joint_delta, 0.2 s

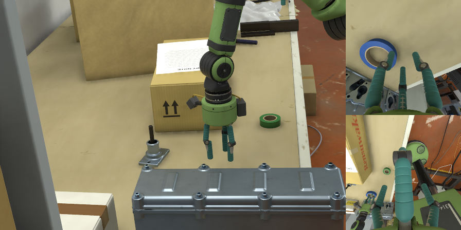R joints 107 13 -78 92 -72 105 -97, 414 10 310, 0 0 -100, 0 -100 0, 102. L joints -23 141 -61 120 11 17 -46, 197 525 73, 0 0 -100, 53 -85 0, 46. Torso joints 755. Camera -765 1335 770, 74 -52 -42, -60 -79 -9

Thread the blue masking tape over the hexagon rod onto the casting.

R500498499497499500499501 L568457399469465517443500
